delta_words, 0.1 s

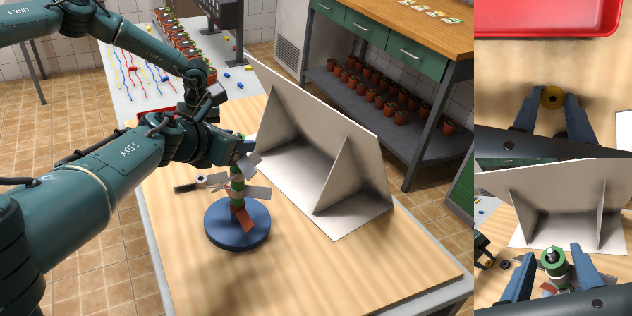R 3 409 552, 55 50 67, 78 0 -63, 44. L -101 630 848, 0 100 0, 99 0 14, 31. Camera 656, 0 63 77, 100 0 0

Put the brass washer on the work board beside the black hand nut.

R right 0 close 6 L right 0 close 30
